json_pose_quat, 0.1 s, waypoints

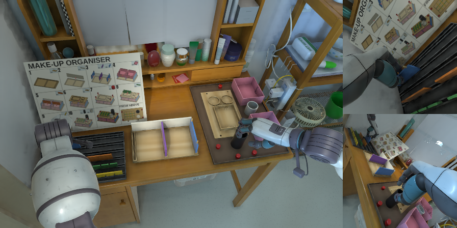R 526 -11 875, 39 7 -92, 80 48 38, 30, tips 21 32 153, 30 83 155, 6 83 154. L 796 620 821, 10 37 -93, -97 23 -1, 4, tips 21 -44 153, 30 -67 155, 6 -68 154. Base. Camera 223 442 1605, 55 -26 -79, -39 -92 4
{"right": {"position": [0.526, -0.011, 0.875], "rotation": [0.153, 0.495, 0.845, 0.133], "gripper": 0.030, "thumb": [0.021, 0.032, 0.153], "index": [0.030, 0.083, 0.155], "middle": [0.006, 0.083, 0.154]}, "left": {"position": [0.796, 0.620, 0.821], "rotation": [0.154, -0.608, 0.770, 0.116], "gripper": 0.004, "thumb": [0.021, -0.044, 0.153], "index": [0.030, -0.067, 0.155], "middle": [0.006, -0.068, 0.154]}, "base": [0.000, 0.000, 0.000]}

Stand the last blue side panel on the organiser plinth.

{"right": {"position": [0.526, -0.011, 0.876]}, "left": {"position": [0.773, 0.562, 0.856], "rotation": [0.174, -0.466, 0.863, 0.089], "gripper": 0.000, "thumb": [0.022, -0.055, 0.150], "index": [0.030, -0.059, 0.152], "middle": [0.006, -0.063, 0.152]}}
